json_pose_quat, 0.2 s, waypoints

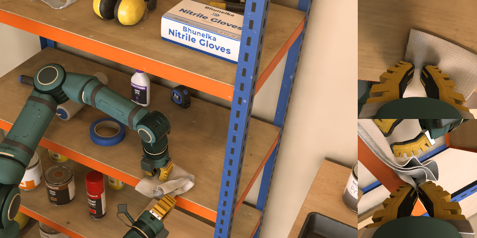R 434 445 957, 18 96 23, 24 -27 93, 1. L 352 522 964, 0 14 -99, 100 -1 0, 14. Camera 859 -380 2006, -35 70 -63, 88 47 4
{"right": {"position": [0.434, 0.445, 0.957], "rotation": [0.043, -0.146, -0.603, -0.783], "gripper": 0.001}, "left": {"position": [0.352, 0.522, 0.964], "rotation": [0.049, -0.710, -0.701, -0.050], "gripper": 0.014}}

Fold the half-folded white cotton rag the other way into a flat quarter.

{"right": {"position": [0.436, 0.445, 0.959], "rotation": [-0.003, -0.113, -0.623, -0.774], "gripper": 0.013}, "left": {"position": [0.352, 0.523, 0.961], "gripper": 0.011}}
